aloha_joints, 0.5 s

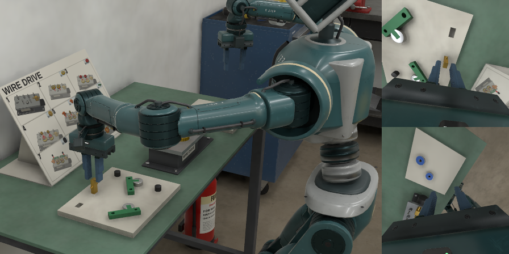R joints 107 73 -93 115 -80 99 -87, 387 -332 186, 0 0 -100, -77 -64 0, 45. L joints 88 51 -97 81 -89 81 -59, 526 322 52, 0 0 -100, 100 1 0, 23. Torso joints 403. Base. Camera -234 1415 791, 37 -83 -41, -91 -42 3
[1.542, 0.885, -1.698, 1.418, -1.562, 1.421, -1.032, 0.21, 1.859, 1.270, -1.631, 2.006, -1.397, 1.728, -1.516, 0.40, 0.403, 0.000, 0.000, 0.000]

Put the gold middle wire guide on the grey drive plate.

[1.513, 0.879, -1.704, 1.408, -1.574, 1.388, -1.027, 0.30, 1.859, 1.270, -1.631, 2.006, -1.398, 1.728, -1.516, 0.40, 0.403, 0.000, 0.000, 0.000]
